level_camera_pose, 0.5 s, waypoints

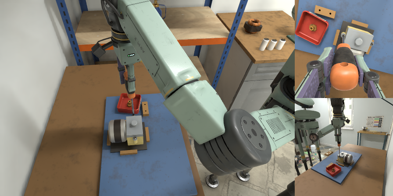R -55 381 426, 0 100 -1, 37 -1 -93, 31. Camera 632, 0 73 69, 100 0 0
R486595356500600499537499407031

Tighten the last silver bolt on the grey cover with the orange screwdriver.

R486596358500600499428500431020
